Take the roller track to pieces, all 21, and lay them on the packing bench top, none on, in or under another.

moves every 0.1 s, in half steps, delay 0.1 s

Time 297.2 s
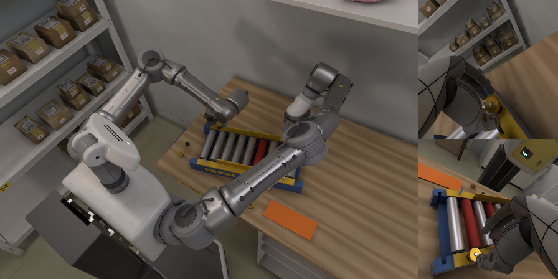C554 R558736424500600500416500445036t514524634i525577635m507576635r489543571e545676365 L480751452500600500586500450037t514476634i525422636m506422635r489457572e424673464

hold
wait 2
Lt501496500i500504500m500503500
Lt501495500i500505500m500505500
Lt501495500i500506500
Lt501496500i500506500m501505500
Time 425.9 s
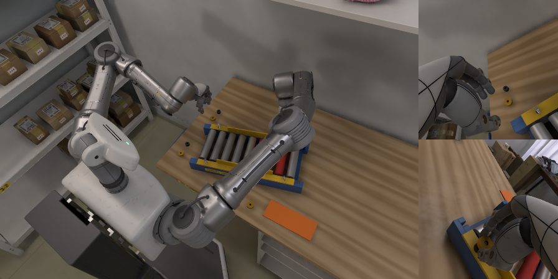C554 R556751427500600500525500403019t516533634i526568635m507568635r489546560e538669373 L467730460500600500467500405039t514477634i526423635m507422636r489457571e381672479

R501496499500418500500t501528489
R501496499500418500500t501528489
R501496499501418499500t501528489
R500496500501418499500t501529489
R500496500500418500500t501529489i498485495
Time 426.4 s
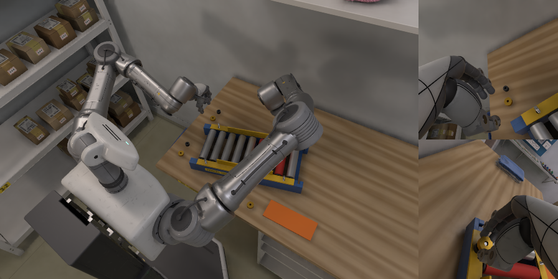C554 R556751426500600500589500454019t516532634i526567635m507567634r489546560e540655363 L467730460500600500467500405039t514477634i526423635m507422636r489457571e381671479

R500496500501418501500t501529489
R500498500501418501500t501529489
R500498500501418501500t501529489e522488438
R500496500501418501500t501529489
R500496500503418500500t501529489m499488495
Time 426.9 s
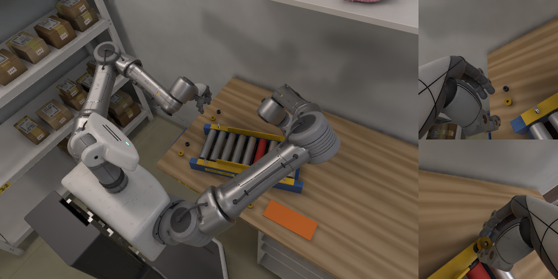C554 R556751426500600499598501521018t516532634i527566635m507567634r489546560e545650350 L467730460500600500467500405039t514477634i526423635m507422636r489457571e381672479

R499494499503420500500t501530489
R499494499501420501500t501530489
R499494499501428501500t501529489e521516448
R499494499501442501500t501529489
R499496499501464501500t501529489
